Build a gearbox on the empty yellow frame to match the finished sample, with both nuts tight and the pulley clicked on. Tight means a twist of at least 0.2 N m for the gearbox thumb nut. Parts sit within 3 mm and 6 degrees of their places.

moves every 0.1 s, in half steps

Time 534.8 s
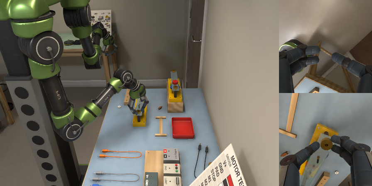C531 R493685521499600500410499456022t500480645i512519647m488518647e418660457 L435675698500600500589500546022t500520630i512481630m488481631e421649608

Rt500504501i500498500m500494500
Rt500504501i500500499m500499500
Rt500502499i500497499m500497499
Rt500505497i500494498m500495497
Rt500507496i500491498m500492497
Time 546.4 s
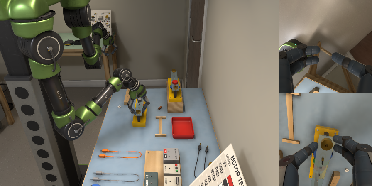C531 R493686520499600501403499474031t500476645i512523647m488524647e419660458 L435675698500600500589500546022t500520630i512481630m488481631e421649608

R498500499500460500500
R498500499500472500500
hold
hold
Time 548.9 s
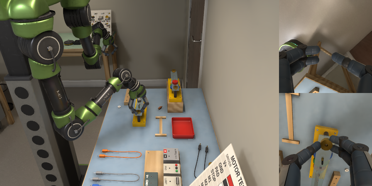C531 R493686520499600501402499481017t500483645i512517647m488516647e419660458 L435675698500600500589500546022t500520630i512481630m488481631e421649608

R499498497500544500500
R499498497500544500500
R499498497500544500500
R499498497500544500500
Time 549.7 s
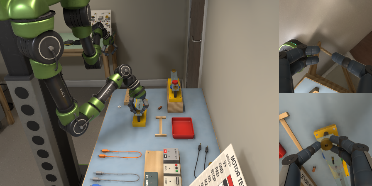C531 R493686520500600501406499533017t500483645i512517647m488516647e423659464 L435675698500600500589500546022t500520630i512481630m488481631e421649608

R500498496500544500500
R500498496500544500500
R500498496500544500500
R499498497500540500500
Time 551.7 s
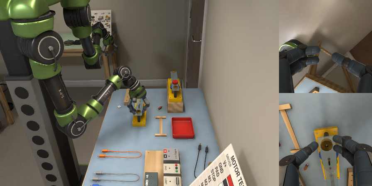C531 R493686520499600501400499507030t500476646i512523647m488523646e421659461 L435675698500600500589500546022t500520630i512481630m488481631e421649608

R500498500500456500500
R498500499501456498500
R497498501501456498500
R497498501501458498500
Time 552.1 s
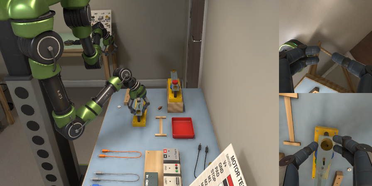C531 R493686520499600500402499480030t500476646i512523647m488523646e419660459 L435675698500600500589500546022t500520630i512481630m488481631e421649608

R498498499500458500500
R499500497500460500500
R499498497502472501500
hold
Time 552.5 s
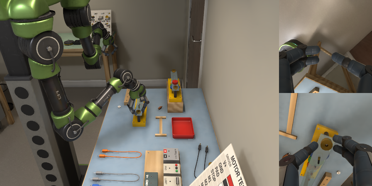C531 R493686520499600500409499458030t500476646i512523647m488523646e418660457 L435675698500600500589500546022t500520630i512481630m488481631e421649608

hold
R498500499500498500500
R498500499
hold
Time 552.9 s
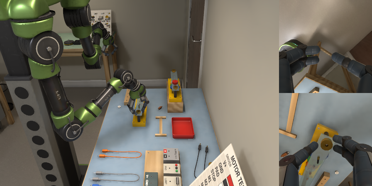C531 R493686521499600500410499456030t500476646i512523647m488523646e418660457 L435675698500600500589500546022t500520630i512481630m488481631e421649608

hold
Rt500505500i500494500m500496501
hold
Rt500506500i500494500
Rt500506500i500494500m500494500
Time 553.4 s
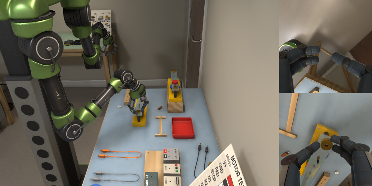C531 R493686521499600500410499456022t500481646i512519647m488520647e418660457 L435675698500600500589500546022t500520630i512481630m488481631e421649608

Rt500506500i500499500m500494500
Rt500501500i500499499m500494500
Rt500504498i500495498m500497498
Rt500507497i500492497m500495497
hold
Ri500493498
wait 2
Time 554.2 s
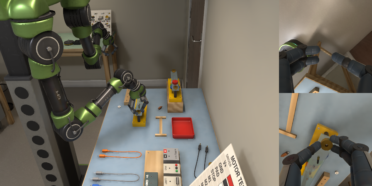C531 R493686521499600500410499456017t500483646i512517647m488518647e418660457 L435675698500600500589500546022t500520630i512481630m488481631e421649608

R499498497500514500500
R499498497500530500500
R499498497500540500500
R499498497501544498500
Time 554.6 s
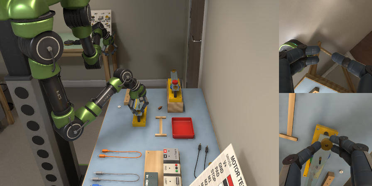C531 R493686520498600501405499468017t500483646i512517647m488518647e418660458 L435675698500600500589500546022t500520630i512481630m488481631e421649608

R499500497501544498500
R499500497500544500500
R499500497500544500500
R499500497500542500500
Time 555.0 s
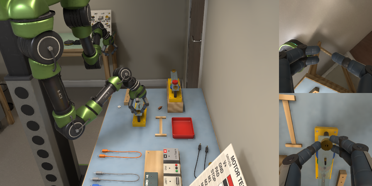C531 R493686520499600501400499494017t500483646i512517647m488518646e420660460 L435675698500600500589500546022t500520630i512481630m488481631e421649608

R499498497500542500500
R499498497500544500500
R499498497498544499500
R499498497498544499500
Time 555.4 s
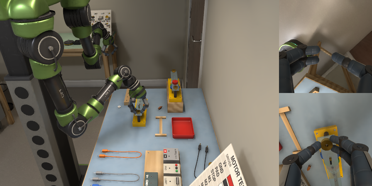C531 R493686520499600501402499520017t500483646i512517647m488518646e422659462 L435675698500600500589500546022t500520630i512481630m488481631e421649608

R499498497500544500500
R497498497500544500500
R499498497500544500500
R499498497500542500500
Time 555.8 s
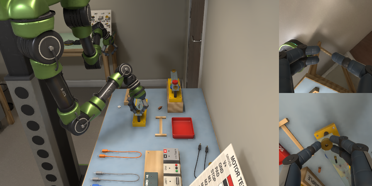C531 R493686520500600501411499546017t500483646i512517647m488518646e424659465 L435675698500600500589500546022t500520630i512481630m488481631e421649608

R497498497500542500500
R497498497500540500500
R497498497500530500500
hold
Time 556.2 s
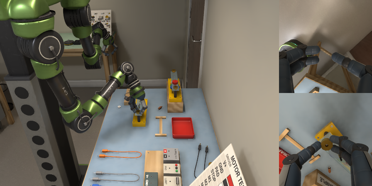C531 R492686520500600502424499565017t500483646i512517647m488518646e426658468 L435675698500600500589500546022t500520630i512481630m488481631e421649608

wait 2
Rt500508497i500493498m500494498
Rt500509497i500492498m500493498
R498500499500492500500t500504498i500496499m500497499
R498500499500478500500t500499500i500500499m500500501
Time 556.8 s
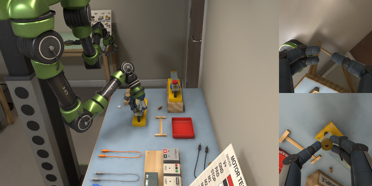C531 R492686520500600501425499566017t500483645i512517647m488518646e426658468 L435675698500600500589500546022t500520630i512481630m488481631e421649608

R498498499500466500500t500498500i500502500m500502500
R498498499500458500500t500497500i500503500m500503500
R500498500500456500500t500496500i500504500m500504499
R500500500500456500500t500494500i500505500m500506500
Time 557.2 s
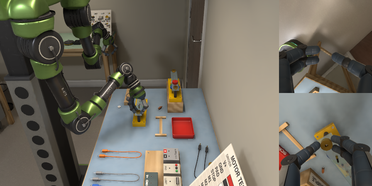C531 R492686520499600501412499547024t500480645i512520647m488521647e424659466 L435675698500600500589500546022t500520630i512481630m488481631e421649608

R498498499500456500500m500503500
R499498497500456500500
R499498497501456498500t500499500
R501498498501458498500
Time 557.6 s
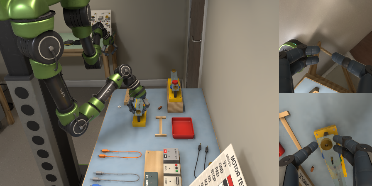C531 R493685520499600501403499522032t500475646i512524647m488524647e422659463 L435675698500600500589500546022t500520630i512481630m488481631e421649608

R498500499501458498500
R500498500502458501500
R498498499502456501500
R498500499500456500500
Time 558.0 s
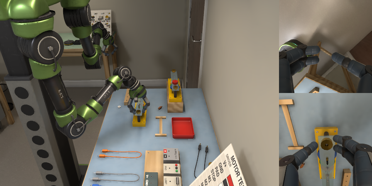C531 R493685520499600501400499497032t500475646i512524647m488524647e420660460 L435675698500600500589500546022t500520630i512481630m488481631e421649608

R498500499501456498500
R498500499501456498500
R498498499502458501500
R498500499500458500500
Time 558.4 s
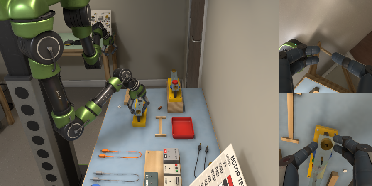C531 R493685520499600500404499471032t500475646i512524647m488524647e418660458 L435675698500600500589500546022t500520630i512481630m488481631e421649608

R500500500500464500500
hold
hold
R499498497
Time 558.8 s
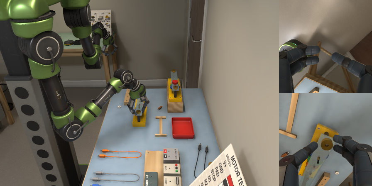C531 R493686521499600500410499456032t500475646i512524647m488524647e418660457 L435675698500600500589500546022t500520630i512481630m488481631e421649608

hold
hold
Rt500505500i500494500m500495500
hold
Rt500505500i500494500m500495500
